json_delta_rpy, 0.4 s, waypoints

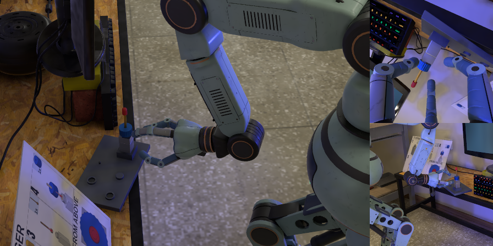R 425 -95 86, 97 -2 -26, 3 100 0, 53, tips 0 -35 146, 30 17 146, -30 17 146. Camera 87 908 1102, 17 -72 -67, -97 -25 2

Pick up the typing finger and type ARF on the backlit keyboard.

{"arm": {"position": {"x": 41.6, "y": 0.2, "z": -14.7}, "rotation": {"roll": 0.0, "pitch": -0.1, "yaw": 0.5}, "thumb": {"thumb_x": 0.0, "thumb_y": -0.4, "thumb_z": -0.3}, "index": {"index_x": 0.5, "index_y": 0.3, "index_z": -0.2}, "middle": {"middle_x": -0.2, "middle_y": 0.3, "middle_z": -0.2}}}
